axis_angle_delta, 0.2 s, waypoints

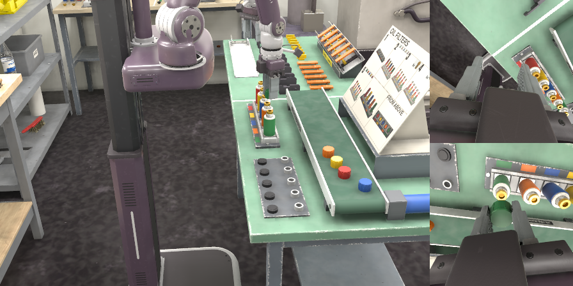R 335 -6 1042, -1 -1 -100, -31 95 0, 33. L 322 409 1111, 0 1 -100, 64 -77 0, 57. Base. Camera 112 -1519 1683, 2 88 -47, 100 -4 -4

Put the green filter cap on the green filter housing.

right position: 0.0 0.1 -1.0; rotation: -0.06 -0.27 -0.96 0.2; gripper: 0.0
left position: 0.0 0.0 0.0
base: 0.0 0.0 0.0
